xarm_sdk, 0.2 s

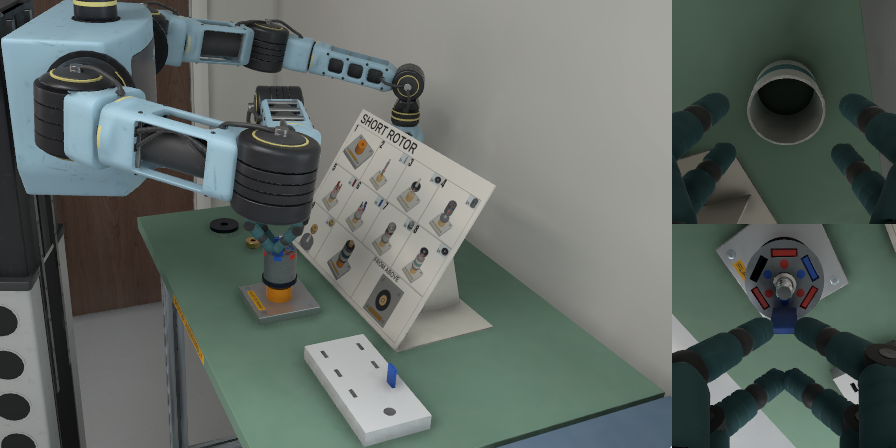R 321 -58 141, 0 2 -100, 98 -20 0, 11, tips 19 -14 131, 19 14 131, -19 6 128, -19 -6 128. L 592 362 80, 0 0 -100, 100 2 0, 66, tips 19 42 131, 19 -41 131, -19 -41 131, -19 41 131. Base. Camera 307 -1137 677, 9 90 -42, 100 -8 5
right.set_servo_cartesian([320.9, -58.1, 140.8, -179.8, -0.9, 78.7])
right.set_gripper_position(85)
right.move_thumb(18.5, -13.5, 131.1)
right.move_index(18.6, 13.8, 130.7)
right.move_middle(-18.6, 6.0, 128.1)
right.move_ring(-18.6, -5.5, 127.9)
left.set_servo_cartesian([591.6, 362.3, 79.6, 180.0, 0.1, 91.2])
left.set_gripper_position(506)
left.move_thumb(18.7, 41.5, 130.9)
left.move_index(18.6, -41.1, 130.7)
left.move_middle(-18.6, -41.0, 130.8)
left.move_ring(-18.6, 41.0, 130.8)
base.move(0.0, 0.0, 0.0)

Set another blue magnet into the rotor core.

right.set_servo_cartesian([321.5, -57.8, 125.9, -179.9, -1.0, 78.7])
right.set_gripper_position(0)
right.move_thumb(18.5, -2.5, 126.6)
right.move_index(18.6, -3.5, 122.3)
right.move_middle(-18.6, -3.0, 123.6)
right.move_ring(-18.6, 2.4, 123.5)
left.set_servo_cartesian([591.7, 362.3, 79.5, 180.0, 0.1, 91.2])
left.set_gripper_position(504)
left.move_thumb(18.7, 41.3, 130.9)
left.move_index(18.6, -41.4, 130.7)
left.move_middle(-18.6, -41.3, 130.8)
left.move_ring(-18.6, 41.1, 130.8)
